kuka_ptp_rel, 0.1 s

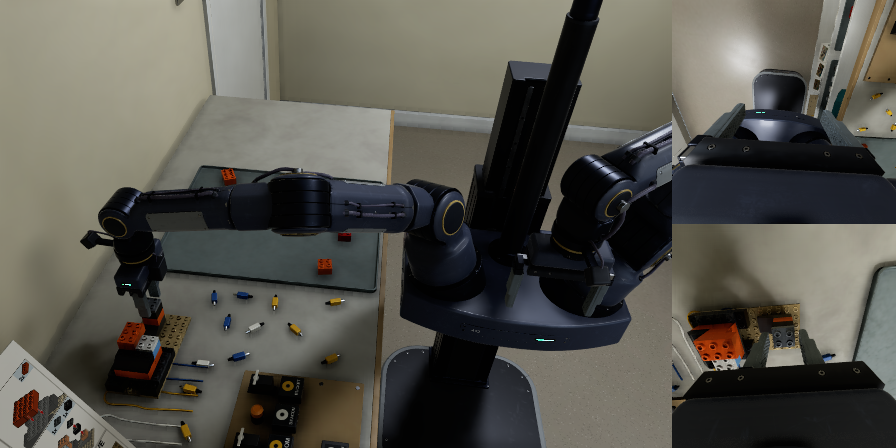R joints 37 51 -73 60 49 77 -5, 247 -728 78, -1 1 -100, -100 -1 1, 42. L joints -42 20 10 100 -16 77 58, 308 -21 264, 0 0 -100, 0 -100 0, 110. Torso joints 480. Base. Camera 945 -304 906, -77 -7 -64, -12 99 4

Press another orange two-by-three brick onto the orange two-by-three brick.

R: PTP_REL {A1 -0.21, A2 -0.95, A3 -0.35, A4 -0.25, A5 -0.66, A6 0.91, A7 0.10}
